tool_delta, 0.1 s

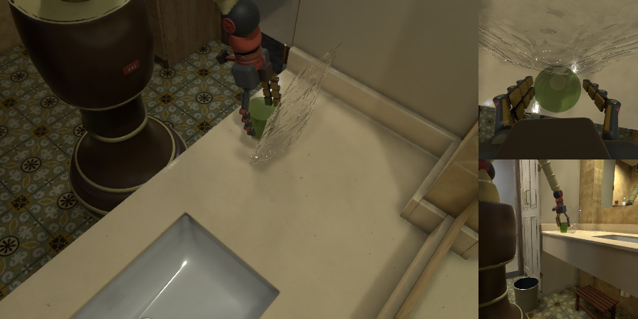R 85 769 700, 24 96 -14, -50 0 -87, 108. Camera 1623, 3 81 59, 100 -3 0

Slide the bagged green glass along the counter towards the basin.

R500499500500500500469
